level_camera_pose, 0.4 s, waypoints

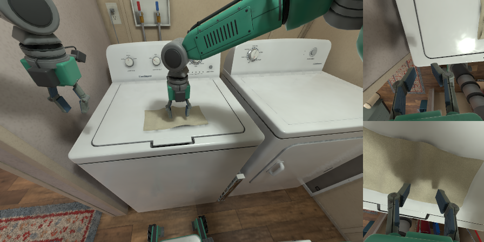R -11 321 372, 0 100 0, 99 0 17, 56. L -303 216 276, -17 99 -2, 98 17 14, 34. Base. Head -8 44. Camera 1299, 0 70 72, 100 0 0
R497580343500600500599500517056 L424554319483599498598517514034 B500500500 E500500

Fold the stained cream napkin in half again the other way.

R493584349500600500598500519070 E499500
